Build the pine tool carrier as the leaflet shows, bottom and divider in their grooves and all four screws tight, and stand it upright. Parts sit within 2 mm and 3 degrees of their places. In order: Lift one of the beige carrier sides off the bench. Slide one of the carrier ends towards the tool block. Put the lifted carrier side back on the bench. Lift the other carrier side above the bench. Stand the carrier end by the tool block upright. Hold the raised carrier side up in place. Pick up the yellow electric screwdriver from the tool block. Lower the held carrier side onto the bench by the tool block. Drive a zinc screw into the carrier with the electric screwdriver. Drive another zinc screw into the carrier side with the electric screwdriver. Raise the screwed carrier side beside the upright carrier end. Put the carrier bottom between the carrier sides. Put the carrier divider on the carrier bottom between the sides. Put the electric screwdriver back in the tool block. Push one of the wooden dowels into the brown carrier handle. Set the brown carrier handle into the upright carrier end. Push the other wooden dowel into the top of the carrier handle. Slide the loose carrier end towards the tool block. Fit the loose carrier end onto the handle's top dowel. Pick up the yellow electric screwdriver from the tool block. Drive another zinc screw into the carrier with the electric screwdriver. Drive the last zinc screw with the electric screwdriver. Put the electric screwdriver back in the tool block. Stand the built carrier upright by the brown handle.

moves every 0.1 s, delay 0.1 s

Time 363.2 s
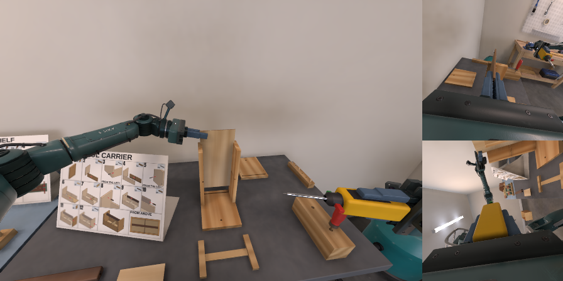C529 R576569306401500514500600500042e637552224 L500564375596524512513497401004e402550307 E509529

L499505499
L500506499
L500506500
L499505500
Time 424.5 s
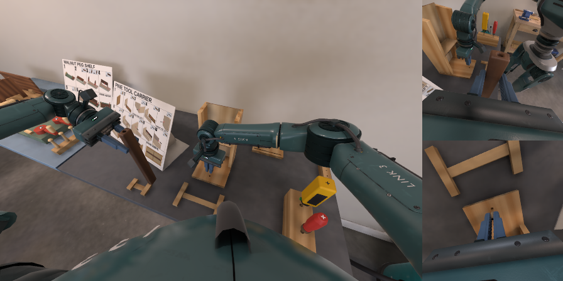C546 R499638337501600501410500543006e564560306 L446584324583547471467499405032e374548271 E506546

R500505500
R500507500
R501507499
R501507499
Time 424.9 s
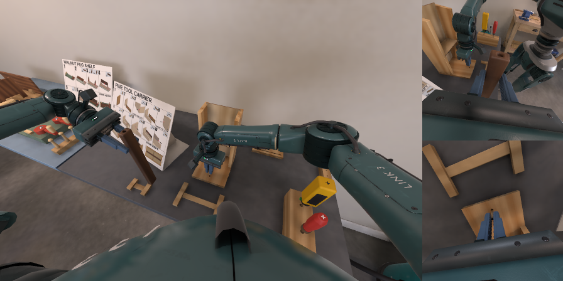C546 R499640337501600501410500543006e564561305 L446584324583547471467499405032e374548271 E506546

R500507500
hold
R500501500
hold
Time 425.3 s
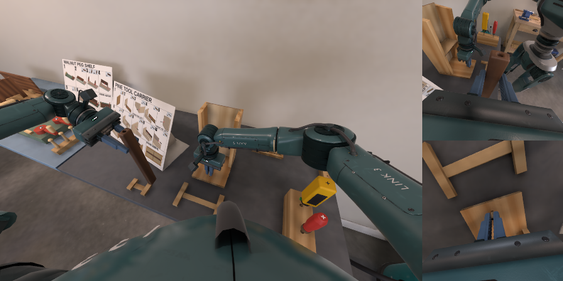C546 R499642337501600501410500543006e564562305 L446584324583547471467499405032e374548271 E506546

hold
R500500500
R500501500
R500502500
R500503500
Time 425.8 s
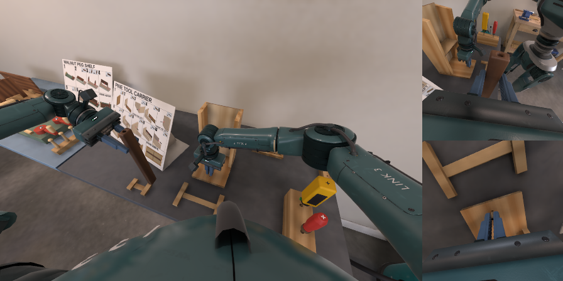C546 R499643337501600501410500543006e564562305 L446584324583547471467499406032e374548271 E506546

hold
R500502500
R500502499
R500503499
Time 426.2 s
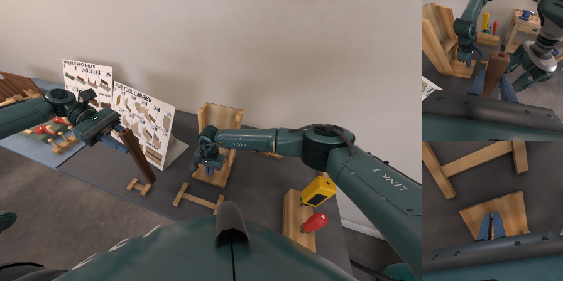C546 R499644337501600501410500543006e563563305 L446584324583547471467499406032e374548271 E506546

hold
R500503500
hold
R500504500
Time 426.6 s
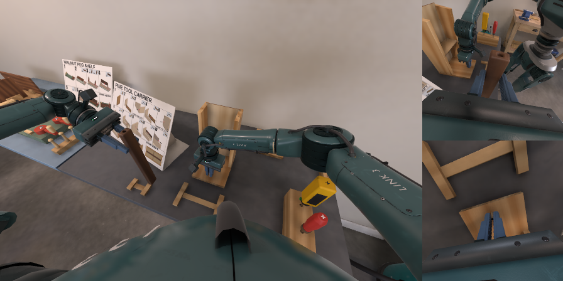C546 R499644337501600501410500543006e563563305 L446584324583547471467499405032e374548271 E506546

R500504500
R500505501
R500505501
R500505501
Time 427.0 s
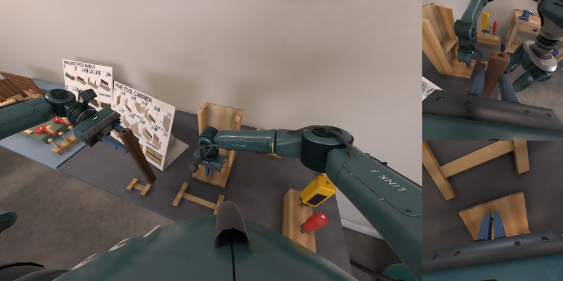C546 R499645337501600501410500543006e563564305 L446584324583547471467499405032e374548272 E506546

R500506500
R500507500
R500507501
R500500501
hold
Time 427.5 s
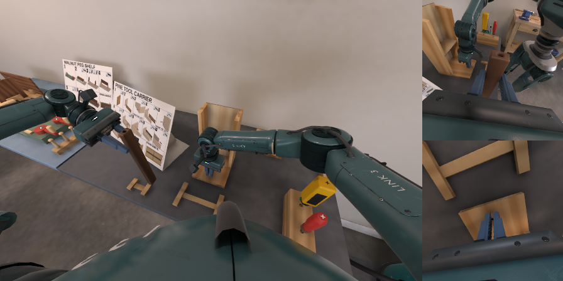C546 R499645338501600501410500543006e563564305 L446584324583547471467499405032e374548272 E506546

hold
hold
hold
hold
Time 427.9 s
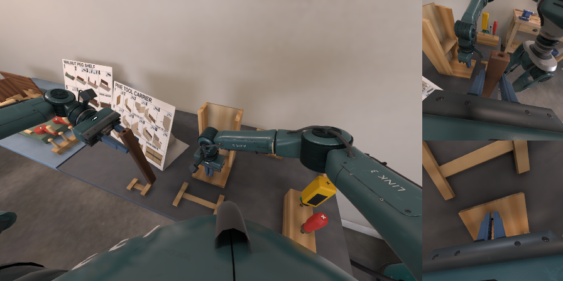C546 R499645337501600501410500543006e563564305 L446584324583547471467499406032e374548271 E506546

R500501500
R500504500
R500507500
R500510500
R500513500
R500513500
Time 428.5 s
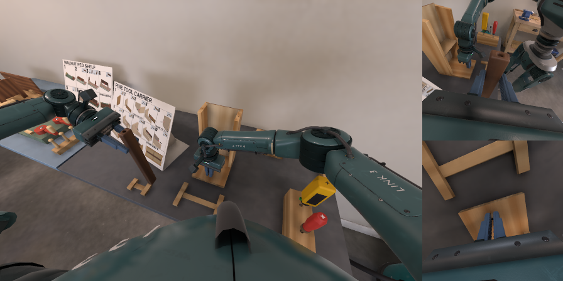C546 R499646338501600501410500543006e562564305 L446584324583547471467499405032e374548272 E506546

R500514500
R500514500
R500514500
R500513499
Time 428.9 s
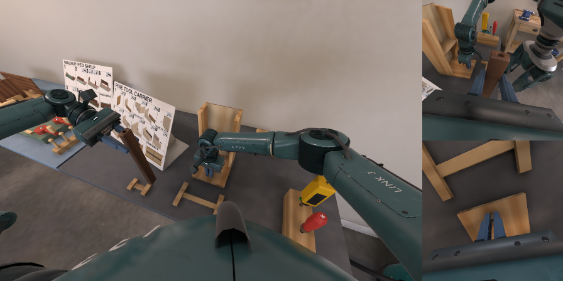C546 R499647338501600501410500543007e562565305 L446584324583547471467499405032e374548272 E506546

R500513499
R500514499500500500500
R500515499
hold
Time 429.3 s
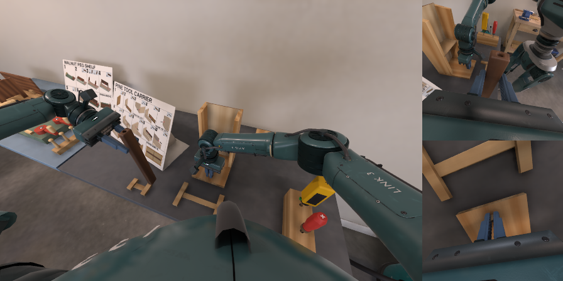C546 R499648338501600501410500543006e562566305 L446584325583547471467499406032e374548272 E506546

R500516499
R500517499
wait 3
R500516499
hold
hold
R500507500
R500511499
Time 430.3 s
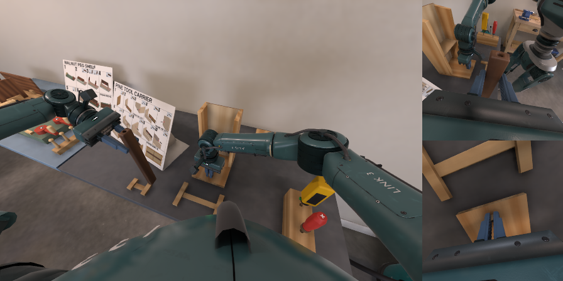C546 R499648338501600501410500543006e562565305 L446584324583547471467499405032e374548272 E506546

hold
R499509499
R499507499
R499506499
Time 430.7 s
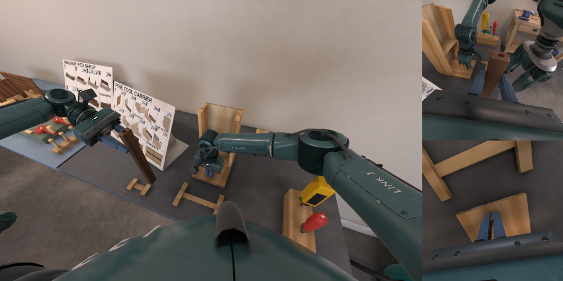C546 R499648338501600501410500543006e562565304 L446584324583547471467499405032e374548272 E506546

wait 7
R499505499
R499504499
R500503499
R500501499
R500500499
R500499499
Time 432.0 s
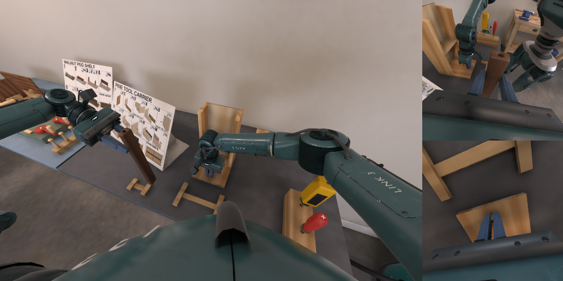C546 R499648337501600501410500543006e562565304 L446584324583547471467499406032e374548271 E506546

R500498499
hold
hold
R500499500
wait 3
R500500500
R500501500501500500520
hold
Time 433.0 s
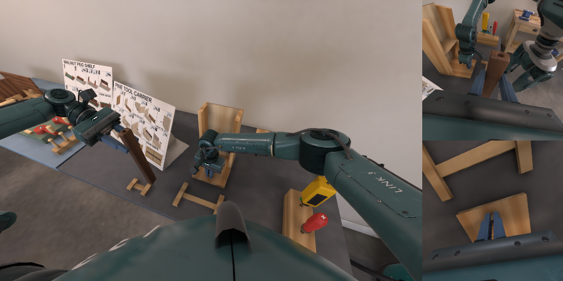C546 R499648337501600501410500543006e563565304 L446584324583547471467499405032e374548271 E506546

hold
hold
hold
hold
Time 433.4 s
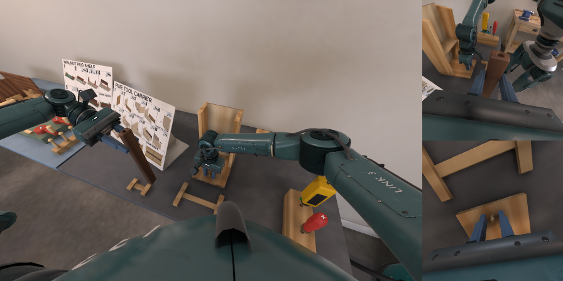C546 R499648337501600502410500543026e563565304 L446584324583547471467499405032e374548271 E506546

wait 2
R500497499 L501500500
R500492499 L502500500
R500485498 L503499500
R502480496499501500500 L505499501
R507476493499502500500 L507499501
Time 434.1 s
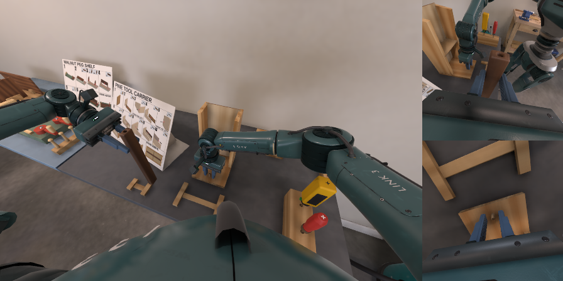C546 R499643336501600502410500543026e565562305 L447584324583547471467499405032e374548272 E506546

R513474490500503500500 L508499501
R520475485500504500500 L510498502
R526477481500505500500 L512497502
R531480479499505500500 L514498502
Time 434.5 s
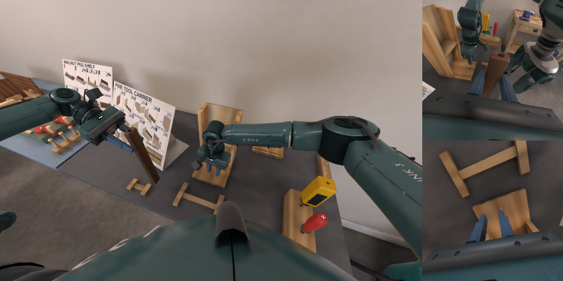C546 R506632331501600502412500548026e577555305 L451583325583547471467499406032e375549274 E506546

R534482479499506499500 L516498503
R535483481499507499500 L517498503
R534485483499508500500 L517498503
R535486488500510500500 L518498504
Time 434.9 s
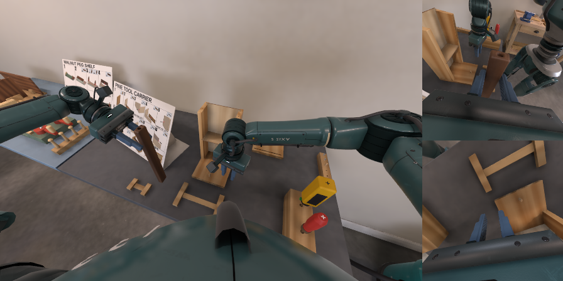C546 R520625323501600501417500556026e593551300 L458583326583547471467499406032e377550277 E506546

R537488494500511500500 L519497504
R538491501499513500500 L520497503
R539493506499515500500 L520497502
R540493509500516499500 L521498503
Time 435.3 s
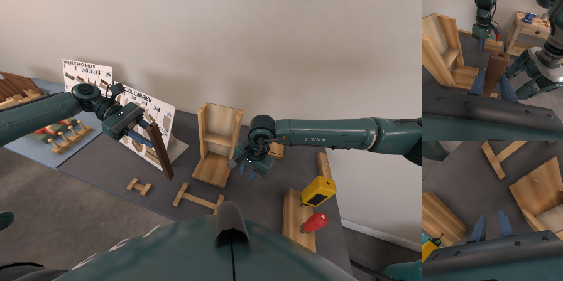C546 R536620322501600501428500570026e607548292 L466582328583547471467499406032e380551282 E506546

R540493512500516499500 L521499503
R540495514500516500500 L520498504
R540497515500516500500 L519497504
R539499516500516500500 L519497504e509499512
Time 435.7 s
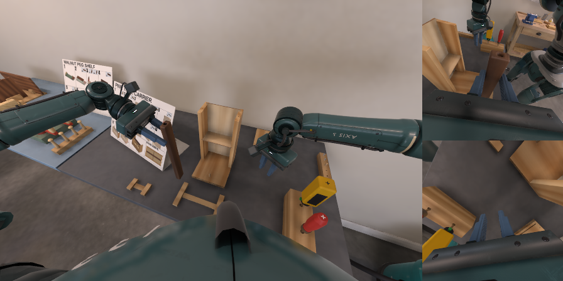C546 R554617327501600501447500585026e616546283 L475581329583547471467499406032e383553287 E506546

R539500518500516499500 L519498503
R538502520500515499500 L519499503
R538503522500515500500 L519499503
R538503521500515500500 L519500504
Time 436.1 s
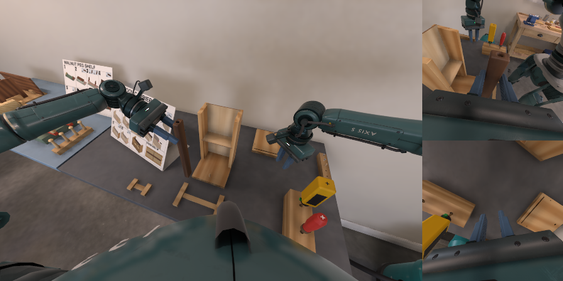C546 R570618335502600500468501595026e620546279 L483581330583547471467499406032e387553292 E506546

R539504519500515500500 L519502504
R540506515500514500500 L517503504
R540508512500514500500 L517504505
R541509510501514499500 L516505505
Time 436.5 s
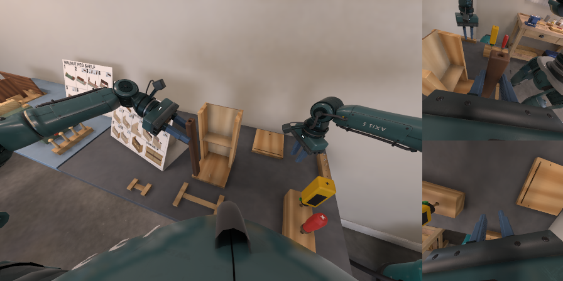C546 R587620343501600499490501599026e621548277 L491581332583547471467499406032e392555296 E506546

R543510508501513499500 L515506504
R543511505500513499500e503501496 L514507504
R542512505500513500500 L512507504e510501509
R542512505501513500500 L510508504
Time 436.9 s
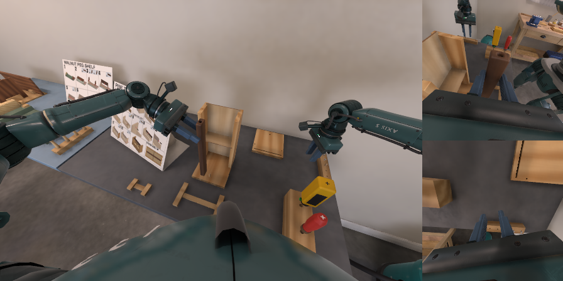C546 R606624346502600499510501600026e623549275 L497584334583547471467499406032e396556300 E506546

R541513504500513500500 L509507504500500500500
R538515505500512499500 L508507503
R532518505500510499500 L506506502
R525518504501508500500 L504506502
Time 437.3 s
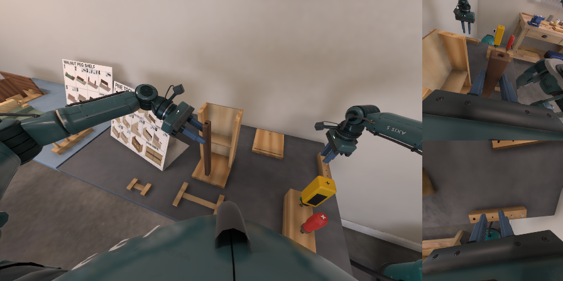C546 R623630348501600499528501596026e621552277 L501587336583547470467499406032e399557302 E506546

R518515503501506500500 L503504502
R511511502 L503503501
R506508503500502499500
hold
